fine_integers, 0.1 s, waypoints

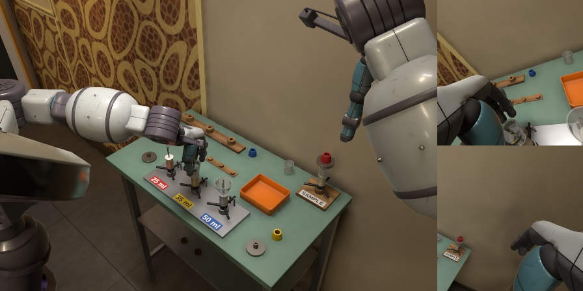R 679 -143 544, 0 0 -100, 100 0 0, 119, tips 21 -13 152, 30 130 154, 6 130 155. L 630 340 141, 0 -1 -100, -87 -50 0, 49, tips 21 -22 154, 34 -92 155, 9 -91 155. Base. Camera 120 -386 934, 50 59 -63, 75 -66 -2
67857,-14274,54429,-22210,-22196,21,11900,2128,-1350,15194,2995,12959,15360,574,13025,15452,62984,33989,14115,27178,-15684,101,4901,2130,-2208,15373,3418,-9160,15530,893,-9137,15459,0,0,0

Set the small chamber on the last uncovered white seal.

67798,-14245,54464,-22220,-22206,-1,11900,2126,-1344,15195,2996,12954,15362,572,13023,15453,66122,32608,18624,27138,-15648,74,5330,2135,-2056,15373,3337,-9497,15525,890,-9443,15457,56,38,2
